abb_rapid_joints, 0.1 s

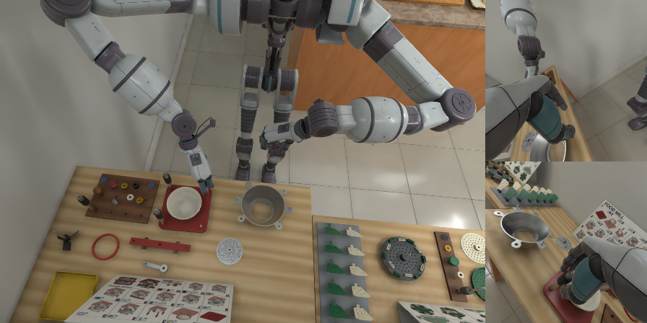R joints -48 128 24 130 23 -33 92, 530 -224 130, -2 1 -100, 92 39 -2, 30, tips 17 33 152, 34 82 154, 9 85 154. L joints 76 52 -75 133 85 -60 -15, 414 23 225, -2 -2 -100, 2 100 -2, 23, tips 21 -28 153, 22 -88 154, 9 -54 93. Torso joints 545. Base. Camera 996 -63 1113, -50 -2 -87, -10 99 3
T_ROB_R: MoveAbsJ [-47.6,128.0,23.6,129.6,22.8,-32.5,92.1], vmax, fine, tool0;
T_ROB_R: g_MoveTo 29.5;
T_ROB_R: Set_thumb [16.6,33.4,152.0];
T_ROB_R: Set_index [34.0,81.9,153.9];
T_ROB_R: Set_middle [9.4,84.7,153.9];
T_ROB_L: MoveAbsJ [76.4,51.8,-75.0,132.9,85.0,-59.7,-14.8], vmax, fine, tool0;
T_ROB_L: g_MoveTo 23.1;
T_ROB_L: Set_thumb [21.5,-27.9,153.0];
T_ROB_L: Set_index [22.1,-88.5,154.2];
T_ROB_L: Set_middle [8.6,-54.3,92.9];
Set_torso [544.8];
Set_base [0.0,0.0,0.0];

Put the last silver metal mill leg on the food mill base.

T_ROB_R: MoveAbsJ [-46.8,128.1,23.3,129.8,23.4,-32.4,91.9], vmax, fine, tool0;
T_ROB_R: g_MoveTo 31.5;
T_ROB_R: Set_thumb [20.3,32.5,153.1];
T_ROB_R: Set_index [33.3,84.2,154.2];
T_ROB_R: Set_middle [9.1,84.4,154.4];
T_ROB_L: g_MoveTo 23.3;
T_ROB_L: Set_thumb [21.3,-27.6,153.1];
T_ROB_L: Set_index [21.8,-88.5,154.2];
T_ROB_L: Set_middle [8.5,-54.2,92.6];
Set_base [0.0,-0.1,0.0];
